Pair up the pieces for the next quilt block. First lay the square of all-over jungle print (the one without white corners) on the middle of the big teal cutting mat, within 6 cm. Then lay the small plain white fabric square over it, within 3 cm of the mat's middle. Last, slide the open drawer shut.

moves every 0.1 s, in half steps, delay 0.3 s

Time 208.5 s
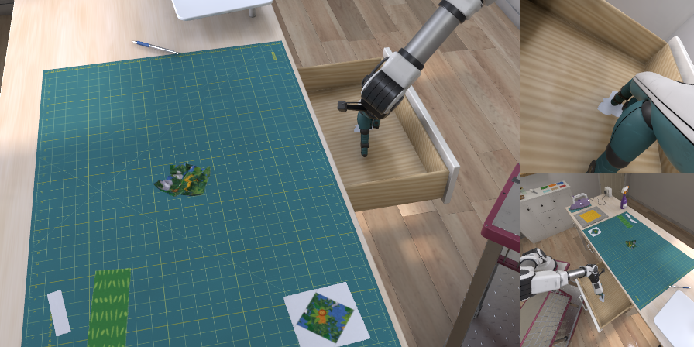C546 R560760536499600494509506599072t515488623i515606623m506544574r490540566e629644535

R503500525i501500500
R503500526
R503500526
R503500525
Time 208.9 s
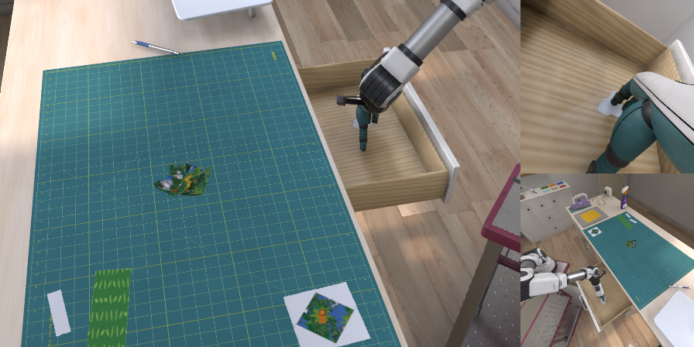C546 R560760540499600494509507599072t515488623i515606623m506544574r490540566e630644536

R503500525
R502502527
R502502527i500499500
R503502525i500498500
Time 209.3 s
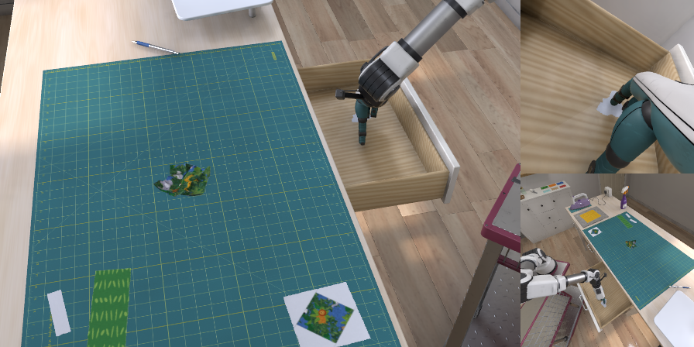C546 R560760546499600494509507599072t515488623i516605624m506544574r490540566e632645537

R503502525i500497501e501504502
R502502527i501495502
R501502525i501494502
R501502525i501495502
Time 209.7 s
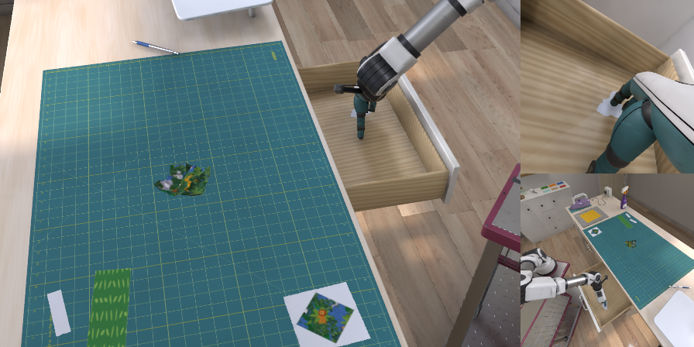C546 R560760551499600494509506599071t515488623i515604624m506544574r490540566e633646538

R502504527i501499501
R503504526i501500500
R503506526i502504499
R503508525i502506498
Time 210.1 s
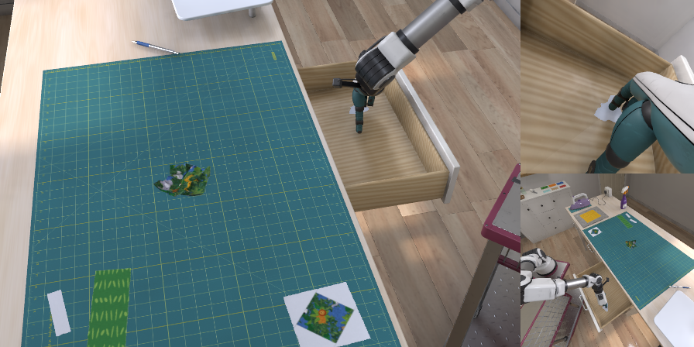C546 R559760556499600494509506599067t515488623i515596626m506544574r490540566e634646538

R505508524i501508498
R505506524
R503504520i501504499
R504504516i501502500
